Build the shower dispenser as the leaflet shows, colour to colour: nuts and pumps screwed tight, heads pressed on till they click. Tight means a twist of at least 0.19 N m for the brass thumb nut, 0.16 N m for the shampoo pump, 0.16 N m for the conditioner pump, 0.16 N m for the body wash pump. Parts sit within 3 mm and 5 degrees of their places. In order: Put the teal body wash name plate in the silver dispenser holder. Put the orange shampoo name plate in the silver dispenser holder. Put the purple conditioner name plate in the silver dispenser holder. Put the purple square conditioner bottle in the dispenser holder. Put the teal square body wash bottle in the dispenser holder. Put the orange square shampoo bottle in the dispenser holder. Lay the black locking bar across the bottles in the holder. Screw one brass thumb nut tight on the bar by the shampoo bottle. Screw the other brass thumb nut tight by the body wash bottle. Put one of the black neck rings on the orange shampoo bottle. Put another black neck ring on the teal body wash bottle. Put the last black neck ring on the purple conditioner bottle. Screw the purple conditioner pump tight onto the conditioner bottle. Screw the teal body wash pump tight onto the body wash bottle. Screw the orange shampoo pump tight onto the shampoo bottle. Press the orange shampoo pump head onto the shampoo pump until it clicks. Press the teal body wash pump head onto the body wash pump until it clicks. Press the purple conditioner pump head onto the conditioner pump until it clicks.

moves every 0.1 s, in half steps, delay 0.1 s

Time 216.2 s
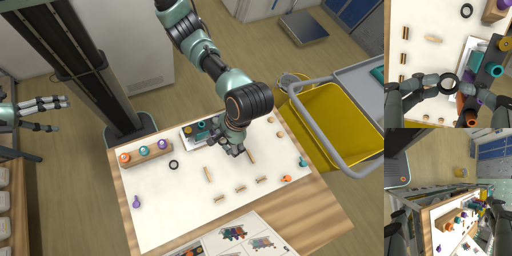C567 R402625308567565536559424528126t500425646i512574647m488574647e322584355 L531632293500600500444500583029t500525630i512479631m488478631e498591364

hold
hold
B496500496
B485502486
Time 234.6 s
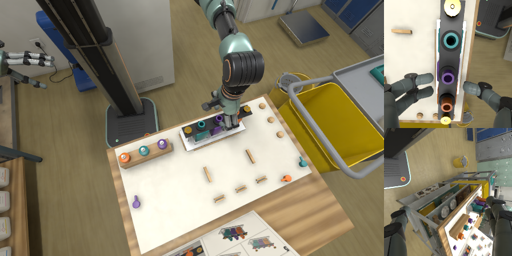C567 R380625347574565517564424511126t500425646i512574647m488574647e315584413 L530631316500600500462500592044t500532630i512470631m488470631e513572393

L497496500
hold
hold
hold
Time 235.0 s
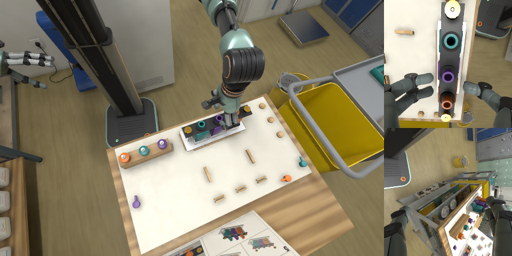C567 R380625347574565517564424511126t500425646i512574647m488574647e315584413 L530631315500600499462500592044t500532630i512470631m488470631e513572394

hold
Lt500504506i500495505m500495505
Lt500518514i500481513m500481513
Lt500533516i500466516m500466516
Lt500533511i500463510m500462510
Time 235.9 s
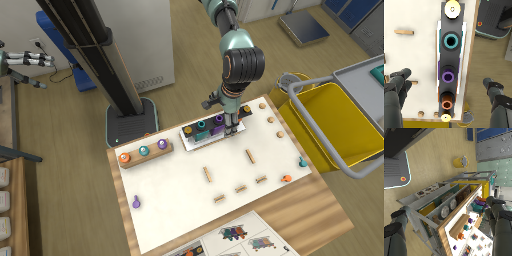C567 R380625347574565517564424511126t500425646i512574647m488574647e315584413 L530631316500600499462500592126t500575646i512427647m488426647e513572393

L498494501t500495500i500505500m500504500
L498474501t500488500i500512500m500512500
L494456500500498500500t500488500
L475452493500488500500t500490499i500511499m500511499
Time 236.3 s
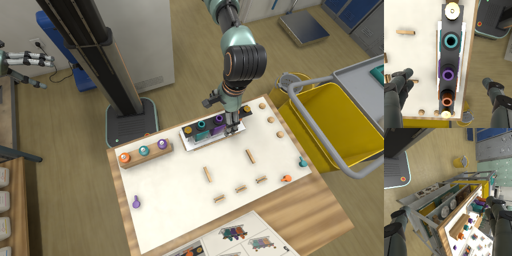C567 R380625347574565517564424511126t500425646i512574647m488574647e315584413 L530626315500600499461501592112t500565646i512436647m488436647e515570394

L454462484500474500500t500493500i500511500m500511500
L432488474500460500500t500494500i500511500m500511500
L414512466500450500500t500495500i500512500m500512500
L406524463500448500500t500494500i500512500m500511500
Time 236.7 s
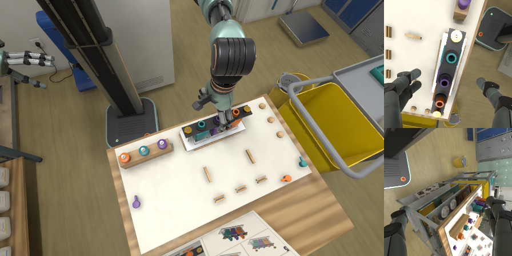C567 R380625347574565517564424511126t500425646i512574647m488574647e315584413 L517624310500600499438501578092t500557646i512449647m488448647e508578389

L406524463502446499500t500493500i500512500m500511500
L410524465502446499500t500492500i500512500m500512500
L410524465500446500500t500491500i500512500m500512500
L409526466500446500500t500491500i500511500m500512500
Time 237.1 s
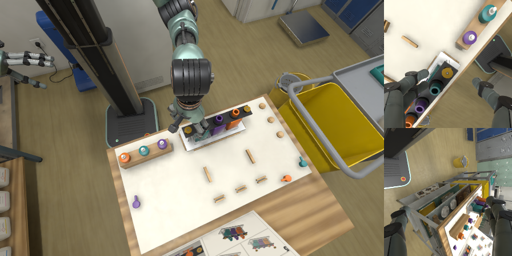C567 R380625347574565517564424511126t500425646i512574647m488574647e315584413 L498629303500600500412500548070t500549646i512463647m488461647e487592379

L409526466500448500500t500491500i500505500m500505500
L421532471500456500500t500491500i500504500m500505500
L436542476500464500500t500489500
L468542488500480500500t500499500
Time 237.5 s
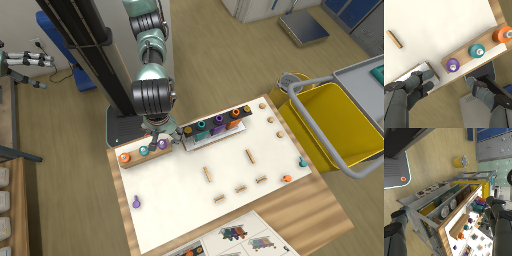C567 R380625347574565517564424511126t500425646i512574647m488574647e315584413 L481637296500600501401500516052t500538646i512469647m488468647e467597372

L490536498t500496499i500505499m500506499
L500522503i500501500m500501500
Lt500494499i500503499m500502499
Lt500497500i500499500m500498500
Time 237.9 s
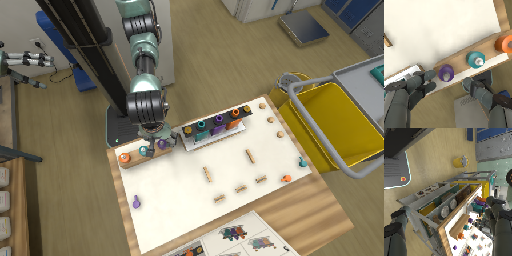C567 R380625347574565517564424511126t500425646i512574647m488574647e315584413 L479642295500600501401500513046t500534645i512471646m488471646e465598372

Li500501500m500501500
L498502501t500498500i500498500m500499500
L501518502499500498500
L503534503t500499500m500499500
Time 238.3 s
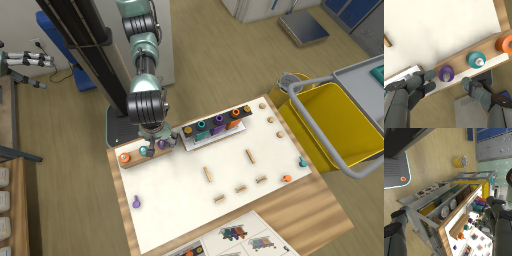C567 R380625347574565517564424511126t500425646i512574647m488574647e315584413 L479644295500600500401500513044t500532645i512471646m488471646e465598372

L503536503
L501530502
L498518501
hold
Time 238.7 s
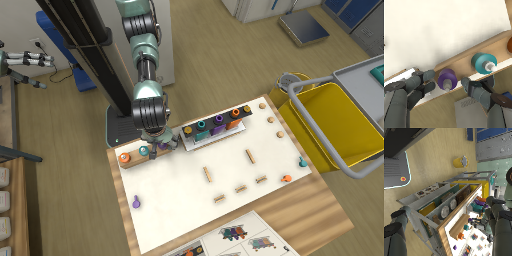C567 R380625347574565517564424511126t500425646i512574647m488574647e315584413 L480651295500600500401500513044t500531645i512470646m488471646e464598373

hold
hold
L500498503498500501500t500496500i500504500m500504500
hold
Lt500496500i500504500m500504500
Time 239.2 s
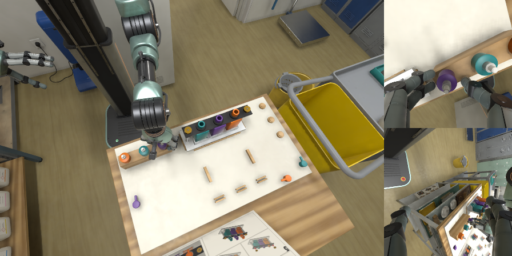C567 R380625347574565517564424511126t500425646i512574647m488574647e315584413 L480651295500600500401500513041t500530645i512471646m488472646e464598373

Lt500496500i500504500m500504500
Lt500496500i500504500m500504500
Lt500496500i500504500m500504500
Lt500496500i500504500m500504500
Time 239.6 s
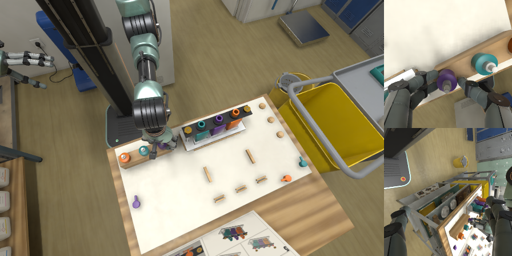C567 R380625347574565517564424511126t500425646i512574647m488574647e315584413 L480651295500600500401500513031t500525645i512477646m488477646e464598373

Lt500496500i500504500m500504500
L501484502t500501500i500504500m500499500
L501462502t500497499i500501499m500502499
L498442501t500491497i500506498m500507498
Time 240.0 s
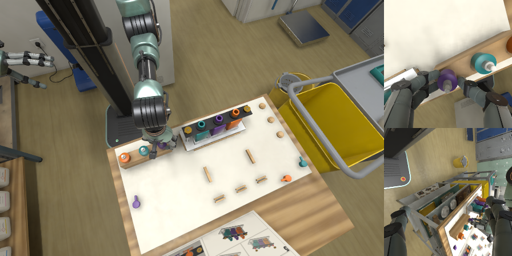C567 R380625347574565517564424511126t500425646i512574647m488574647e315584413 L480647295500600499401500513029t500525645i512479646m488478646e465598373

L498428501t500485495i500509497m500511497
L501422502497498500500t500489496i500507498m500508498
L505422503491494502500t500489497i500508498m500509498
L529432506490478504500t500487496i500509497m500510497
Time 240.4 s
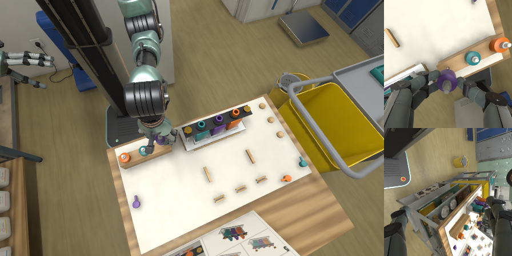C567 R380625347574565517564424511126t500425646i512574647m488574647e315584413 L480631295500600496401500511026t500522645i512479646m488479646e468597372

L565450507495452504500t500486495i500511497m500512496
L592460504498432504500t500485495
L599466506501426504500
L596466512504424505500
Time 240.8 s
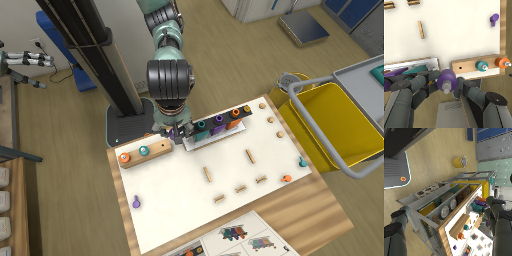C567 R380625347574565517564424511126t500425646i512574647m488574647e315584413 L498622296499600494405497467025t500522645i512479646m488479646e488590374

L592468520505424503500
L586474537504422502500
L577480557504422502500
L574484568506422500500
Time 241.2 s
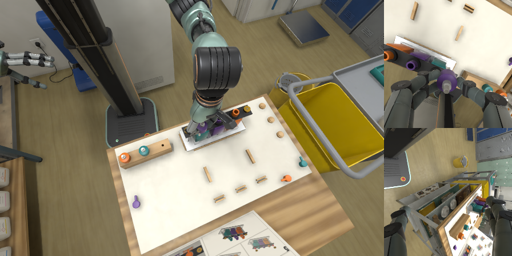C567 R380625347574565517564424511126t500425646i512574647m488574647e315584413 L516617303500600497438498422025t500521645i512479646m488479646e506579381

L572486570504424499500
L557492556503438500500
L540496539503454500500
L520500523502472499500
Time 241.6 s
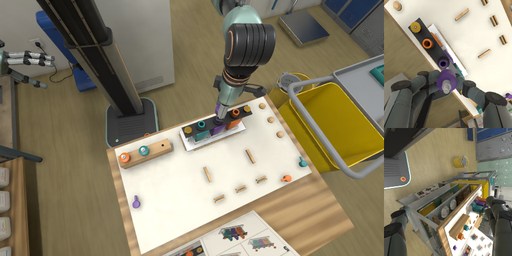C567 R380625347574565517564424511126t500425646i512574647m488574647e315584413 L530615315500600500480500402025t500521645i512479646m488479646e519565393

L505500509
hold
hold
hold
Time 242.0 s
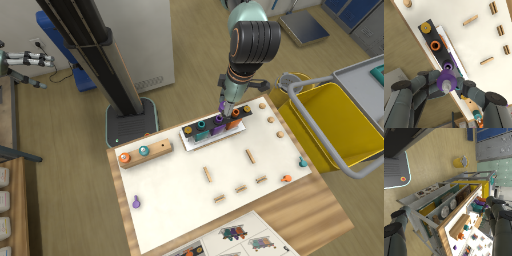C567 R380625347574565517564424511126t500425646i512574647m488574647e315584413 L531616316501600500484501401025t500521645i512479646m488479646e520563394

L496516501500500503500
L494534500
L497546500
L497550500
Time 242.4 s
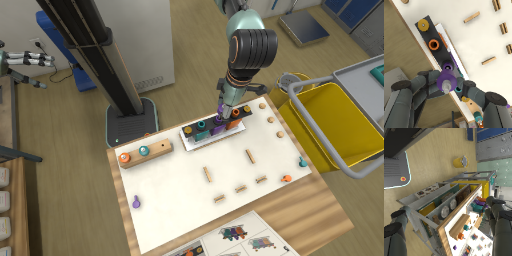C567 R380625347574565517564424511126t500425646i512574647m488574647e315584413 L530621315499600500484500401025t500521645i512479646m488479646e518566393

L496546501
L496542501
L498528501
L498514501
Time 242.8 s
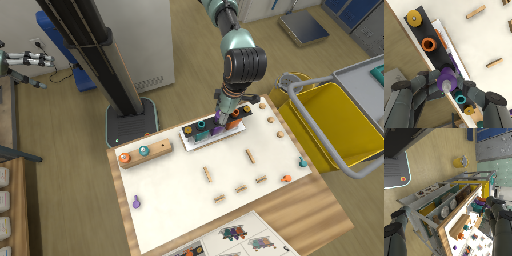C567 R380625347574565517564424511126t500425646i512574647m488574647e315584413 L530631315499600501484500401025t500521645i512479646m488479646e513573392

L498510501
L498508501
hold
hold
